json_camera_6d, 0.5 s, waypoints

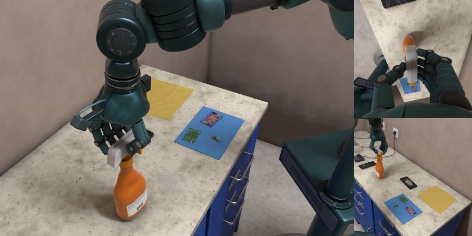R -108 49 657, -10 74 67, -79 -47 40, 18, tips 0 -22 144, 35 15 146, 12 14 146, -12 14 146, -35 14 146. Camera 681, -1 -77 -64
{"arm": {"position": [-0.108, 0.049, 0.657], "rotation": [-0.605, 0.491, -0.627, -0.790, -0.468, 0.396], "gripper": 0.018, "thumb": [0.000, -0.022, 0.144], "index": [0.035, 0.015, 0.146], "middle": [0.012, 0.014, 0.146], "ring": [-0.012, 0.014, 0.146], "little": [-0.035, 0.014, 0.146]}}

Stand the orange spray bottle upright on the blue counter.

{"arm": {"position": [-0.107, 0.054, 0.661], "rotation": [-0.605, 0.490, -0.628, -0.790, -0.468, 0.396], "gripper": 0.003, "thumb": [0.000, 0.007, 0.130], "index": [0.035, 0.003, 0.141], "middle": [0.012, 0.003, 0.142], "ring": [-0.012, 0.002, 0.141], "little": [-0.035, 0.002, 0.141]}}
